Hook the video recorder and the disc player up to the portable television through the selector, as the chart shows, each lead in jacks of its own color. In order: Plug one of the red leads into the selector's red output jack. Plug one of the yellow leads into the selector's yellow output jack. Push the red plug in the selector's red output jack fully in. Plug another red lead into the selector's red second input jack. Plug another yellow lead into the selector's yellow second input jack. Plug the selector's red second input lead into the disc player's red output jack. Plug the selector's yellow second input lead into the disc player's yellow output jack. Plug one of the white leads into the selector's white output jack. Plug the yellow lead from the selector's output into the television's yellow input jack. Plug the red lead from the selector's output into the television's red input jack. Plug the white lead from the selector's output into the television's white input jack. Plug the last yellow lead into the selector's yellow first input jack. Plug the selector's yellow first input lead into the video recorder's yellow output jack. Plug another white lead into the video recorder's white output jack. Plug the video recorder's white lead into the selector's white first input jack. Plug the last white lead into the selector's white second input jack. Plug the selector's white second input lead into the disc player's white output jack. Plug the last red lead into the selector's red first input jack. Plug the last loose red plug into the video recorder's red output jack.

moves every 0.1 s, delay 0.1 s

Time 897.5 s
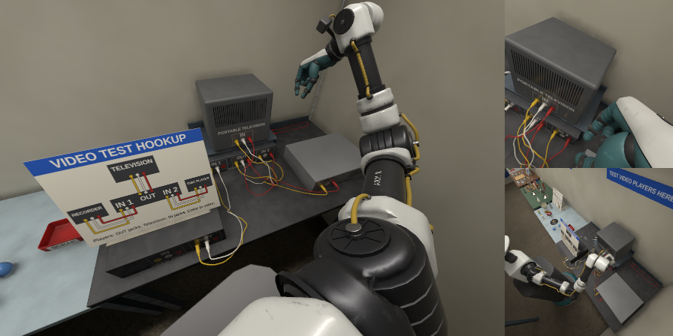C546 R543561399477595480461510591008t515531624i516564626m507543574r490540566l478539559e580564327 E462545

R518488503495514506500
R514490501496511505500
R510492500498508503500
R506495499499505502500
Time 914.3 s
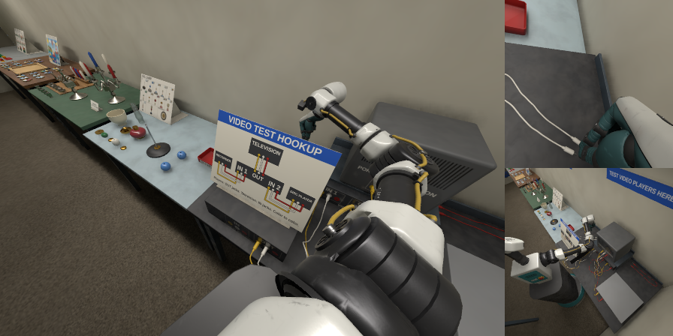C546 R560614404505595471470530591000t513541625i517549625m507543574r490541566l479539560e588572318 E462545

R492461494499491506500
R492460493500490505500
R494459493502490505500
R495460494502490506500
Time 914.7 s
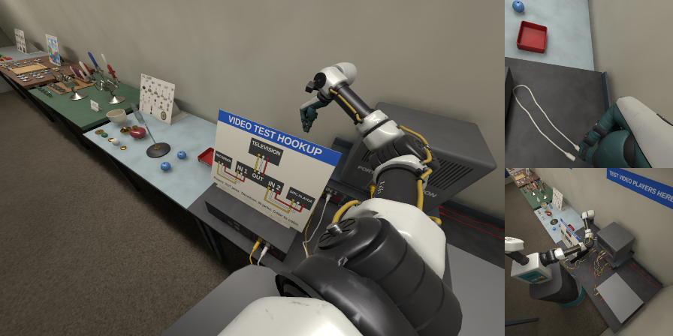C546 R557598402502595470456528586000t513541625i517549625m507543574r490541566l479539560e587568320 E462545

R497460495503490505500
R496461495504489505500
R497461495506489505500
R498460495507489505500
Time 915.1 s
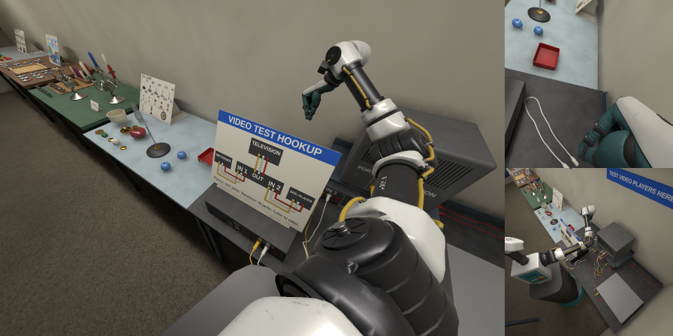C546 R555583401500597475443520579000t513541625i517549625m507543574r490541566l479539560e586564322 E462545

R499459495508489505500
R498460495509489505500
R497461495510489504500
R497462495510489504500
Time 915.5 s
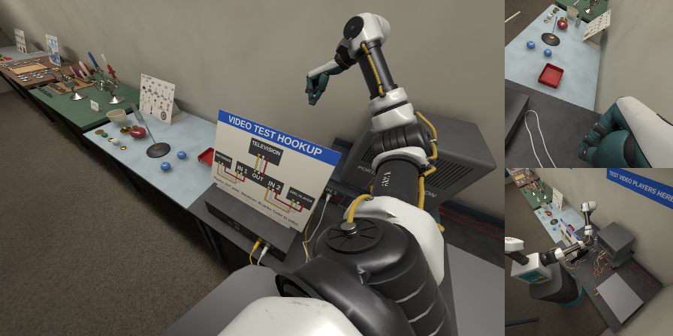C546 R554568400496599487430507571000t513541625i517549625m507543574r490541566l479539560e585561323 E462545

R496461494512489504500
R496461494513489504500
R498459493514489504500
R497460493514489505500
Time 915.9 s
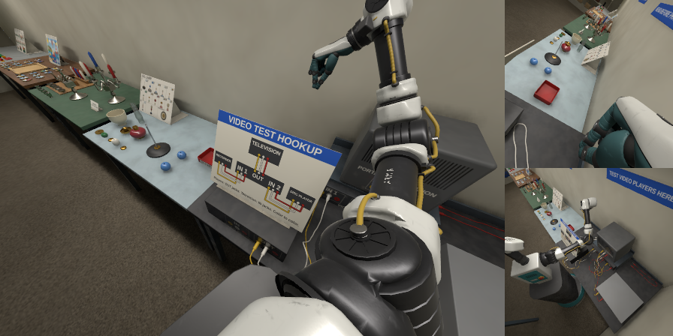C546 R553552399492600503420492560000t513541625i517549625m507543574r490541566l479539560e583558324 E462545

R496461494515490504500
R496461494516490504500
R495462494517491504500
R496461494517491504500
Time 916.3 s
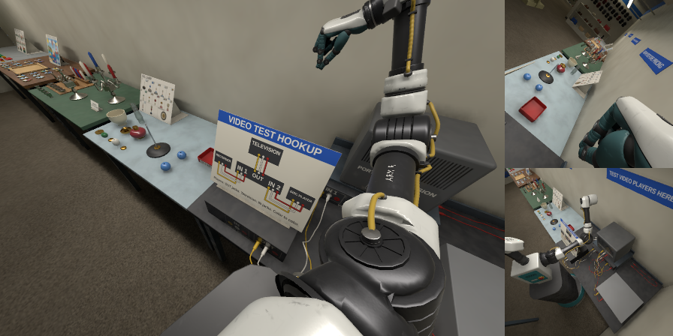C546 R552537398484596522414476544000t513541625i517549625m507543574r490541566l479539560e582556326 E462545

R496462494518492503500
R496462495518493503500
R497463495519494503500
R497463494519494504500
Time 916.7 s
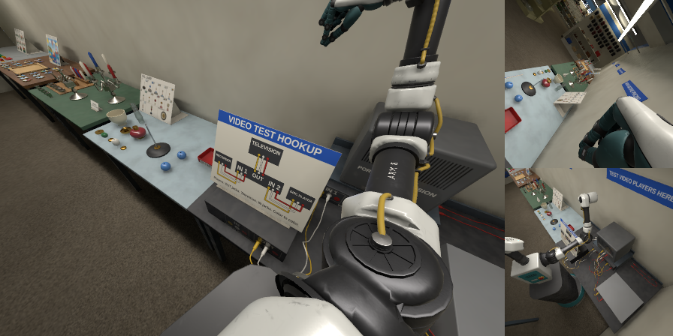C546 R550522397477587543411463527000t513541625i517549625m507543574r490541566l479539560e580553327 E462545

R498462493519494503500
R497461493519495503500
R496462493519495503500
R497463494520496504500
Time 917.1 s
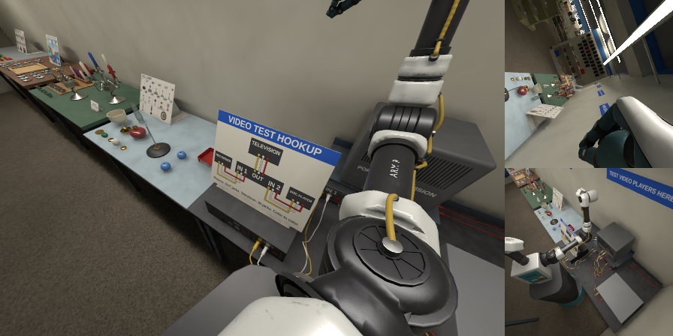C546 R549507395469572562411454509000t513541625i517549625m507543574r490541566l479539560e579551328 E462545

R499464493520497504500
R501464492519498503500
R501466491517498503500
R499471492515498503500
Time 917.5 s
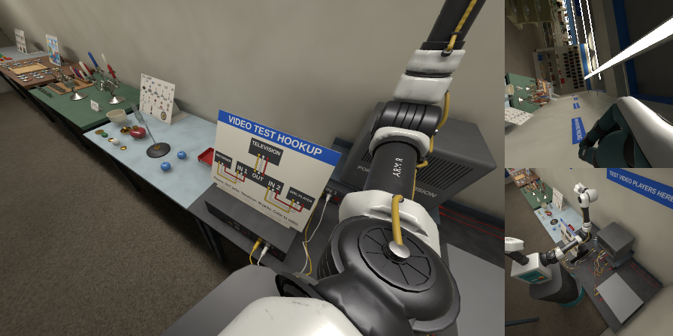C546 R549492393464552577413450493000t513541625i517549625m507543574r490541566l479539560e579549328 E462545

R499482495509499502500
hold
hold
hold
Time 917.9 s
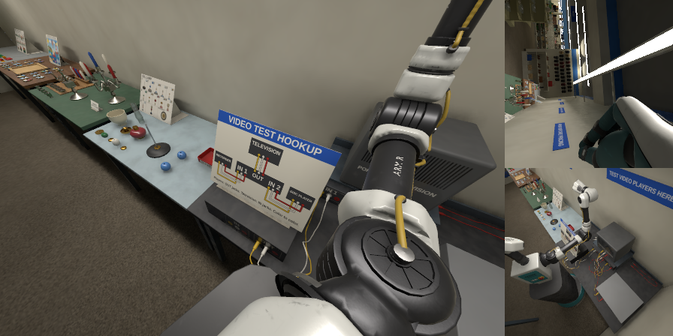C546 R549486392461543582415449486000t513541625i517549625m507543574r490541566l479539560e578548329 E462545

hold
hold
R498499498
hold
R498499499
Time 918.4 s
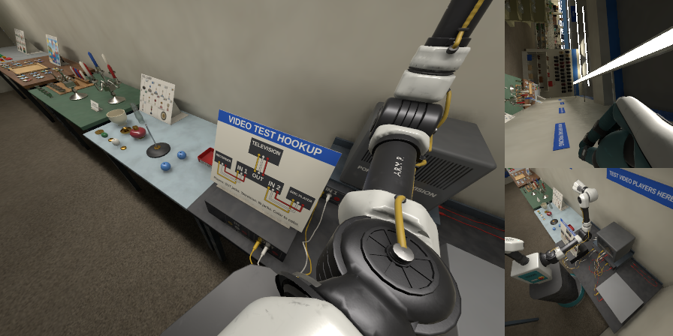C546 R549486392461543582415449486000t513541625i517549625m507543574r490541566l479539560e578548328 E462545

hold
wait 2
R499494497503500500500
R500490496505500500500
R500491496504500500500
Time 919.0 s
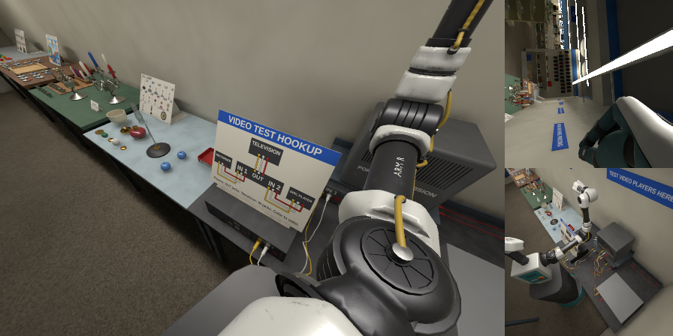C546 R549485392461541583415450485000t513541625i517549625m507543574r490541566l479539560e579548328 E462545

hold
hold
hold
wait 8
R498505501497500500500
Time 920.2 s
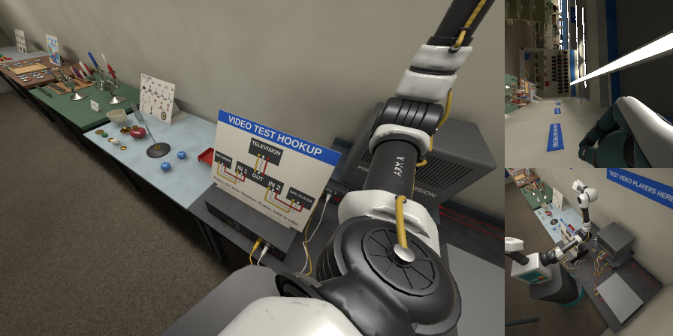C546 R549484391461539584415450484000t513541625i517549625m507543574r490541566l479539560e579548328 E462545

R497513503492500499500t502500500i499504501
R497521505487501498500t502494500i499510502
R496526506484501497500t502489500i498514501
R497531507482502496500t501490499i498516501
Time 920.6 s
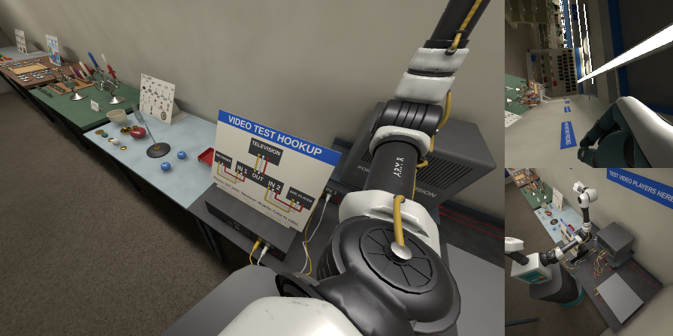C546 R549492393463552577414450493000t515535625i516556627m507543574r490541566l479539560e579549328 E462545

R497533508481503496500i499509499
R498534506480504496500
R499534505480504497500t500499500
R500534504480505497500
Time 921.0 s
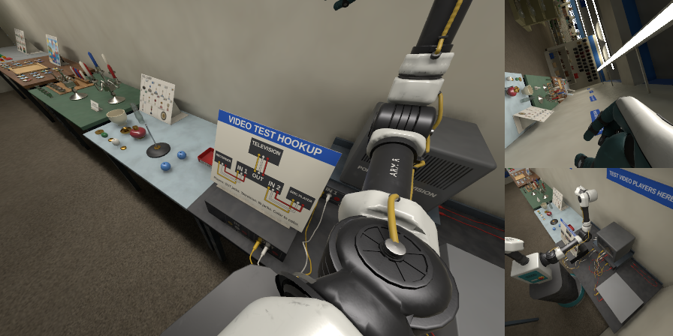C546 R549505395469571563412454508010t515529624i515565626m507543574r490541566l479539560e578550328 E462545

R501535504480505497500
R501536503481506496500
R501536503481506496500
R500536503481507496500
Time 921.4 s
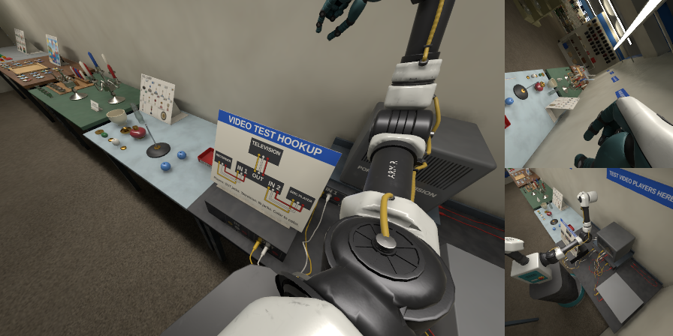C546 R550521397476586544411462526011t515529624i515565626m507543574r490541566l479539560e579553328 E462545

R501536504481508497500
R502537504482509496500
R503537503482509496500
R503539502482510496500
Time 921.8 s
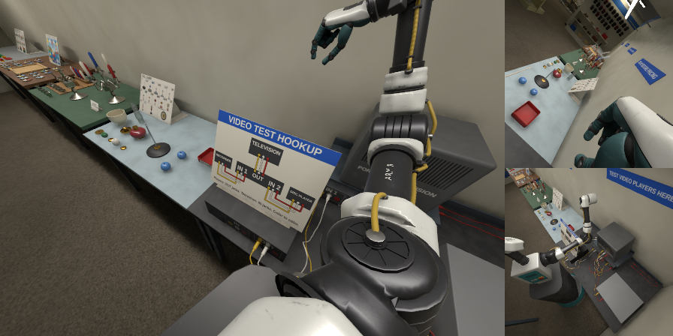C546 R551537398484596522414476544011t515529624i515565626m507543574r490541566l479539560e580555327 E462545

R503539503483511496500
R502541503484512495500
R501542503485512495500
R502543504486513495500
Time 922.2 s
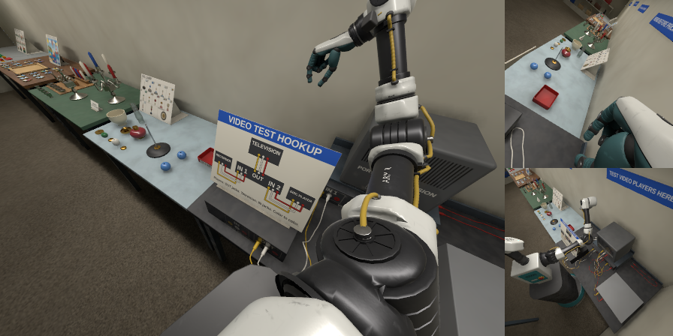C546 R552553399491600501421493560011t515529624i515565626m507543574r490541566l479539560e582559326 E462545

R503544504486513494500
R503545504487514494500
R502545503489513494500
R502546503491514494500
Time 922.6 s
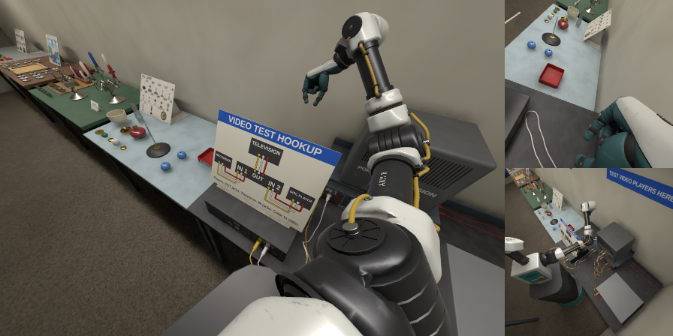C546 R554572400497598483433511574011t515529624i515565626m507543574r490541566l479539560e583562324 E462545

R501544503492513494500
R501540502494512495500
R501534502496510496500
R503525500498507496500
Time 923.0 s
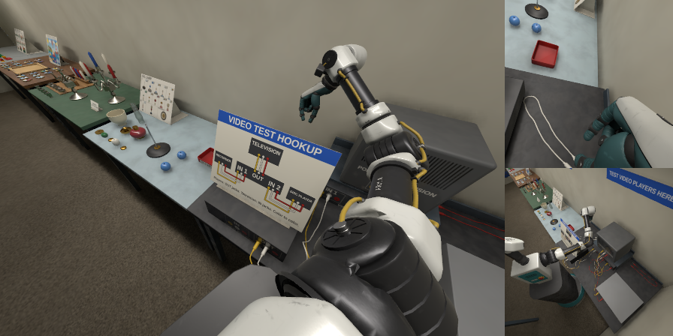C546 R555591402501596472450525583011t515529624i515565626m507543574r490541566l479539560e585567322 E462545

R502518499498505497500
R501508498
hold
hold
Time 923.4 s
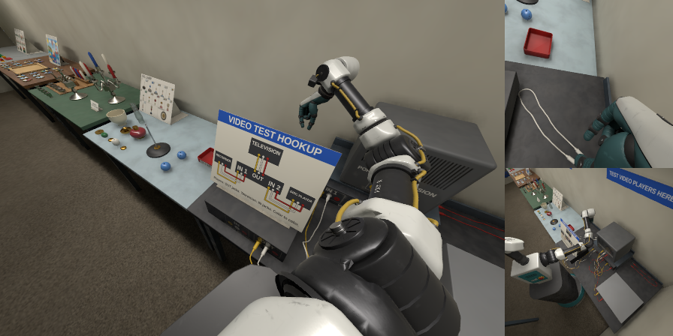C546 R556596402502595470454528584011t515529624i515565626m507543574r490541566l479539560e585569322 E462545

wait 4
R500498498
hold
hold
hold
R502504500501502498500
R504511502502504497500
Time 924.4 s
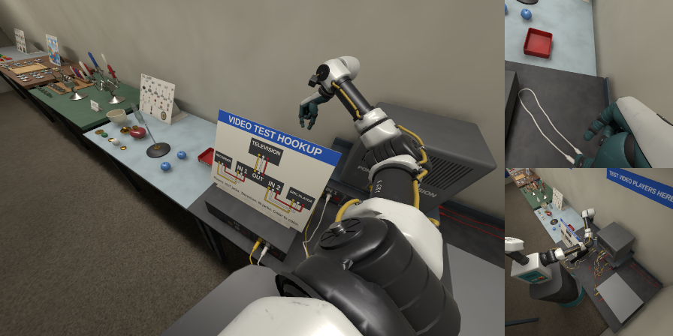C546 R556596402502595470455527585011t515529624i515565626m507543574r490541566l479539560e585568321 E462545

R507518503503505495500
R509522504503505493500
R509526505504505492500
R509530505505506492500
